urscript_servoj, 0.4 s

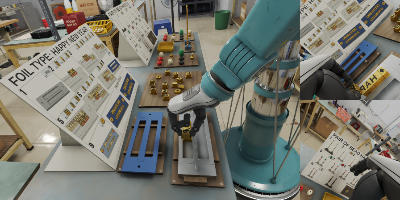R joints 42 8 -35 118 8 -114 38, 464 -89 320, 0 0 -100, 100 0 0, 96, tips 15 -12 123, 21 106 124, 4 106 125. L joints -18 87 -47 105 147 27 -51, 255 496 48, 0 0 -100, -98 -21 0, 5, tips 15 -32 124, 15 -61 126, 7 -44 65. Torso joints 425. Base. Camera 170 821 379, 38 -73 -56, -92 -38 -13
servoj([0.7261, 0.1370, -0.6078, 2.0559, 0.1420, -1.9973, 0.6678]) # right
rq_move(0) # right
set_thumb([0.015, -0.012, 0.123]) # right
set_index([0.021, 0.106, 0.124]) # right
set_middle([0.004, 0.106, 0.125]) # right
servoj([-0.3111, 1.5218, -0.8207, 1.8254, 2.5681, 0.4793, -0.8834]) # left
rq_move(241) # left
set_thumb([0.015, -0.032, 0.124]) # left
set_index([0.015, -0.061, 0.126]) # left
set_middle([0.007, -0.044, 0.065]) # left
set_torso([0.425])
set_base([0.000, 0.000, 0.0000])

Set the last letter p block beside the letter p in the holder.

servoj([-0.3112, 1.5003, -0.8256, 1.8134, 2.5991, 0.5066, -0.8883]) # left
rq_move(255) # left
set_thumb([0.015, -0.038, 0.123]) # left
set_index([0.016, -0.055, 0.124]) # left
set_base([0.000, 0.000, 0.0002])
